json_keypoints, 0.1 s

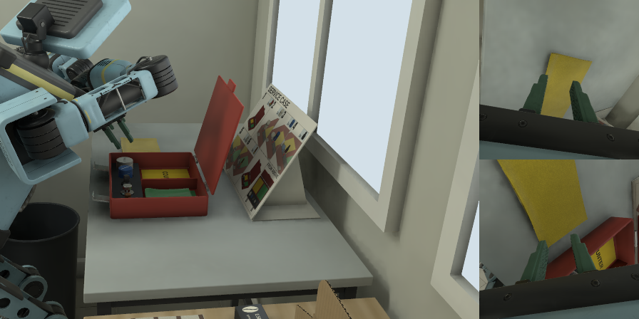R 402 31 910, 47 -25 -85, 72 -44 53, 34. L 459 218 910, 51 -19 -84, 82 -19 54, 34. Base. Camera -306 -1575 1533, 55 76 -36, 83 -56 7
{"right": {"points": [345.8, 60.8, 1011.2, 382.4, 42.6, 895.1, 421.5, 18.4, 923.9]}, "left": {"points": [397.6, 241.3, 1010.7, 480.8, 213.1, 924.5, 436.2, 223.7, 895.2]}, "base": [0.0, 0.0, 0.000]}

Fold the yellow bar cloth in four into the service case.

{"right": {"points": [368.5, 58.0, 1020.2, 399.3, 40.9, 902.4, 436.0, 11.0, 928.8]}, "left": {"points": [399.2, 232.7, 1017.8, 481.5, 211.2, 928.9, 434.9, 215.7, 901.3]}}
